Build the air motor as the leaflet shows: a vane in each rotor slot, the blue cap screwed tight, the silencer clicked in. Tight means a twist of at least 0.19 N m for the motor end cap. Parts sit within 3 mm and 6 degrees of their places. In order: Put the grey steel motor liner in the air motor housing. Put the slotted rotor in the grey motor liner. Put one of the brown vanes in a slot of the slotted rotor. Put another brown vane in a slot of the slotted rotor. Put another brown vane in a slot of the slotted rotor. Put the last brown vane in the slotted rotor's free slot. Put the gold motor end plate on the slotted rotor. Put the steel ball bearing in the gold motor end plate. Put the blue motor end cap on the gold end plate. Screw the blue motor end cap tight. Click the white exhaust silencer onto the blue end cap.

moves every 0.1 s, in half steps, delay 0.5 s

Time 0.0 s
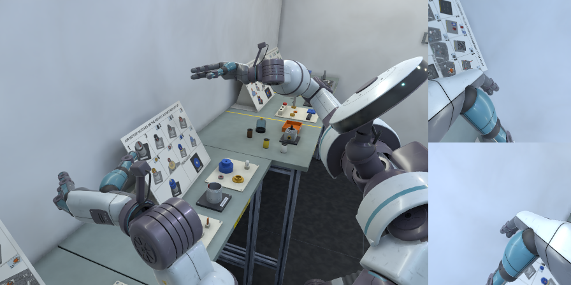C526 R493570528410509458459513590119t521486652i530630654m506630655e624607602 L443588387478497597593471521119t521513652i530370654m506370654e533682317

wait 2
R501502498498498499500
R500506494
R499510489497496497500
R498512485495492495500
R499516481491490493500
R500520479490488491500
R499522473488486490500
R500524469488486490500
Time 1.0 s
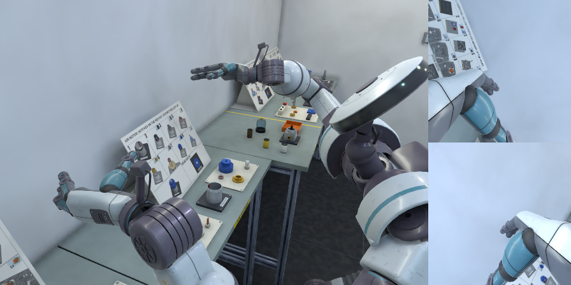C526 R493571528410509457458514590119t521486652i530630654m506630655e624608602 L443588387478497597593471521119t521513652i530370654m506370654e533682317

R504526464486484490500
R504526462483480487500
R507526458481478486500
R510526455479478486500
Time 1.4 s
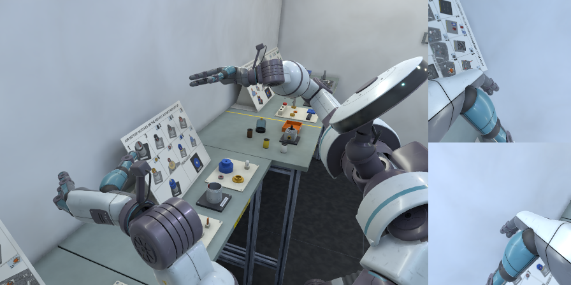C526 R493575523415511449452522585119t521486652i530630654m506630655e624608603 L443588387478497597593471521119t521513652i530370654m506370654e533682317

R513524452475478487500
R517522449473476486500
R519518447471474486500
R521512448469474485500
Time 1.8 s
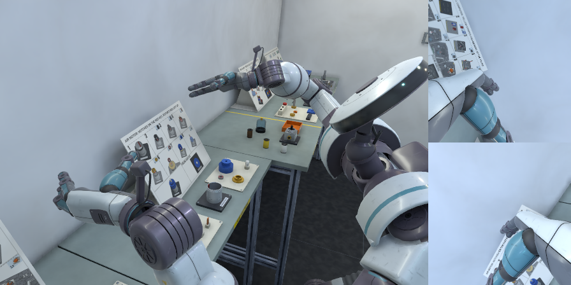C526 R494580514423511438445536575119t521486652i530630654m506630655e624609603 L443588387478497597593471521119t521513652i530370654m506370654e533682317

R525506449465474484500
R529500450463476483500
R530494452459476482500e502516501 Le500500500
R531486455457476484500e502516501
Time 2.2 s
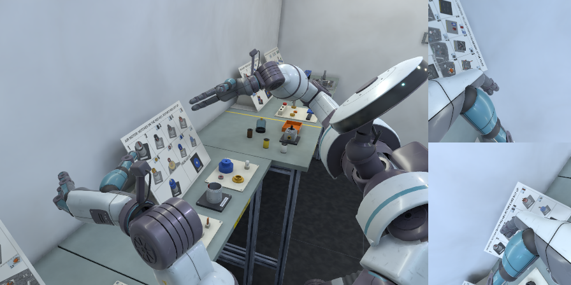C526 R498585503435505424438554557119t521486652i530630654m506630654e624612603 L443588387478497597593471521119t521513652i530370654m506370654e533682317

R533480457451474482500e504520501
R531472465449478483500e506522502
R527466477449480483500e504520499
R525460484449482482500e506520500
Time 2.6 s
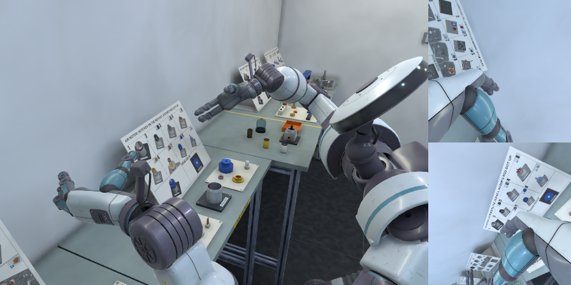C526 R504585492448491415438573530119t521486652i530630654m506630654e623615603 L443588387478497597593471521119t521513652i530370654m506370654e533682317

R518456495447484481500e510520503
R513452504445488482500e510520501
R508454517443492480500e513520499
R501454525441494479500
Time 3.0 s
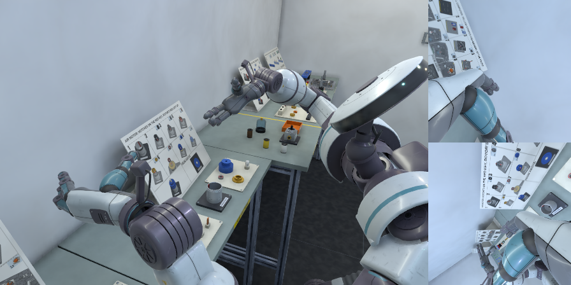C526 R510581484458470414445583498119t521486652i530630654m506630654e624619603 L443587387478497597593471521119t521513652i530370654m506370654e533682317

R494458536442496477500
R488462544442498476500e513520499
R481470553443502474500e515514498
R475482559444504472500e517518499
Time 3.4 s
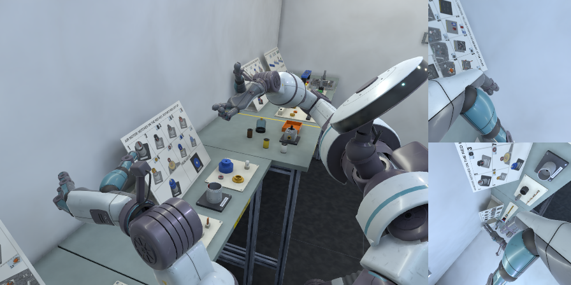C526 R515569483460442429460581456119t521486652i530630654m506630654e625622603 L443588387478497597593471521119t521513652i530370654m506370654e533682317

R471490567444506470500e517522499
R467502572445508468500
R465512571447510466500
R465524571450512465500e518510497
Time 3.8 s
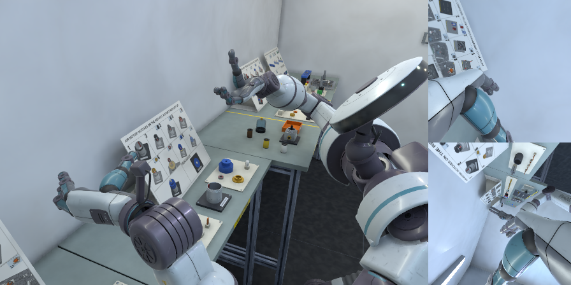C526 R512559492449426457475561425119t521486652i530630654m506630654e628626603 L443588387478497597593471521119t521513652i530370654m506370654e533682317

R466538569453512462500e519512497
R468550568453512460500e519516497
R470560564456512458500e518510497
R476568558458512457500e518508497
